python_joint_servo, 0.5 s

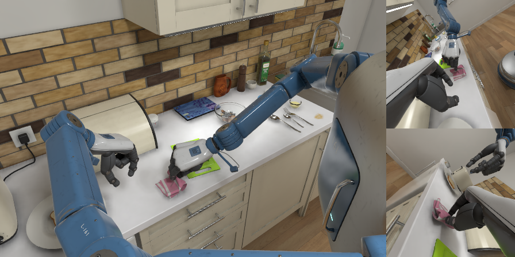R joints 6 71 -44 125 -6 -35 44, 598 -350 954, 45 -18 -88, 76 59 27, 0, tips 21 62 176, 23 82 178, 10 65 89, -14 61 80, -31 60 72. L joints 72 4 -72 61 101 -81 -69, 730 -172 1106, 0 -1 -100, 51 86 -1, 20, tips 21 -37 177, 22 -96 178, 9 -62 105, -14 -57 94, -30 -55 85. Torso joints 568. Camera 370 439 1765, 16 -80 -58, -98 -19 -2
right.servo_j([0.104, 1.234, -0.771, 2.184, -0.107, -0.619, 0.764])
right.gripper.move(0.000)
right.move_thumb(0.021, 0.062, 0.176)
right.move_index(0.023, 0.082, 0.178)
right.move_middle(0.010, 0.065, 0.089)
right.move_ring(-0.014, 0.061, 0.080)
right.move_little(-0.031, 0.060, 0.072)
left.servo_j([1.257, 0.072, -1.259, 1.063, 1.761, -1.407, -1.209])
left.gripper.move(0.020)
left.move_thumb(0.021, -0.037, 0.177)
left.move_index(0.022, -0.096, 0.178)
left.move_middle(0.009, -0.062, 0.105)
left.move_ring(-0.014, -0.057, 0.094)
left.move_little(-0.030, -0.055, 0.085)
torso.move(0.568)

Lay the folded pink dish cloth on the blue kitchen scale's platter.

right.servo_j([0.000, 1.229, -0.706, 2.163, -0.253, -0.555, 0.872])
right.move_thumb(0.026, 0.099, 0.158)
right.move_index(0.030, 0.045, 0.161)
right.move_middle(0.009, 0.064, 0.090)
right.move_ring(-0.015, 0.061, 0.079)
right.move_little(-0.030, 0.059, 0.073)
left.servo_j([1.257, 0.071, -1.259, 1.061, 1.761, -1.408, -1.210])
left.move_thumb(0.021, -0.037, 0.176)
left.move_index(0.021, -0.096, 0.178)
left.move_middle(0.009, -0.061, 0.105)
left.move_little(-0.030, -0.056, 0.085)
